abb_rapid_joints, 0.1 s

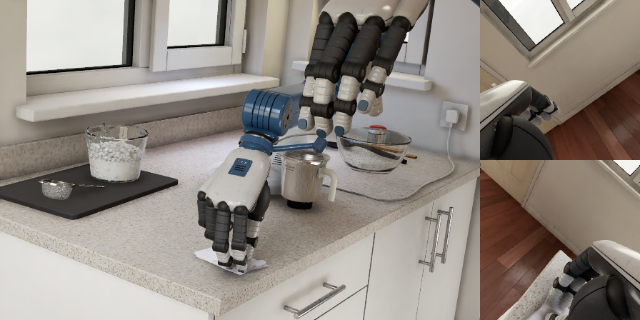R joints -9 35 -4 108 30 -59 7, 579 -405 23, -6 0 -100, 99 14 -6, 17, tips 22 46 176, 33 84 178, 9 85 177, -14 57 92, -30 56 83. L joints 53 -3 -42 85 9 -98 43, 827 -107 373, 0 0 -100, -100 0 0, 136, tips 21 15 175, 30 -148 177, 6 -149 178, -18 -150 173, -40 -147 146. Torso joints 671. Camera 1674 309 532, -81 -54 -24, -57 82 8
T_ROB_R: MoveAbsJ [-9.4,35.5,-4.4,107.9,30.2,-59.0,6.7], vmax, fine, tool0;
T_ROB_R: g_MoveTo 17.3;
T_ROB_R: Set_thumb [21.7,45.9,176.3];
T_ROB_R: Set_index [33.0,84.2,177.5];
T_ROB_R: Set_middle [8.8,84.9,177.3];
T_ROB_R: Set_ring [-13.7,56.9,91.7];
T_ROB_R: Set_little [-29.9,55.7,83.0];
T_ROB_L: MoveAbsJ [52.8,-2.7,-42.3,84.9,8.6,-98.2,42.9], vmax, fine, tool0;
T_ROB_L: g_MoveTo 136.3;
T_ROB_L: Set_thumb [21.3,15.4,175.3];
T_ROB_L: Set_index [29.9,-148.5,177.0];
T_ROB_L: Set_middle [5.7,-149.0,177.9];
T_ROB_L: Set_ring [-17.8,-150.0,172.6];
T_ROB_L: Set_little [-39.9,-147.0,145.9];
Set_torso [670.6];

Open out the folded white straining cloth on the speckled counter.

T_ROB_R: MoveAbsJ [-9.4,35.4,-4.4,107.8,30.1,-59.0,6.7], vmax, fine, tool0;
T_ROB_R: g_MoveTo 18.2;
T_ROB_R: Set_thumb [21.7,45.7,176.8];
T_ROB_R: Set_index [33.7,86.0,177.6];
T_ROB_R: Set_middle [8.8,85.3,177.5];
T_ROB_R: Set_ring [-13.8,56.9,91.6];
T_ROB_R: Set_little [-29.4,55.8,83.2];
